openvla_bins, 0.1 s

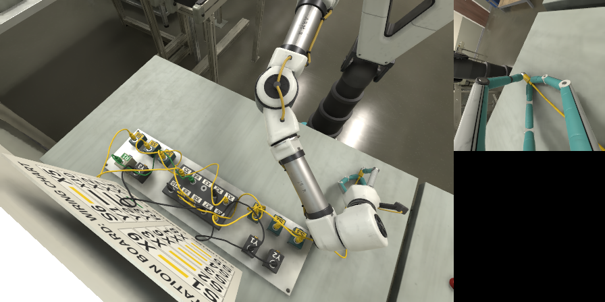R 424 84 706, 48 -28 83, -36 80 48, 14, tips 0 -22 199, 8 4 200, -8 5 200. Base. Camera 688, -2 -46 -89

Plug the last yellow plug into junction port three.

126 126 123 128 128 128 0 128 128 128 128 128 128 128 128 128 128 128 128
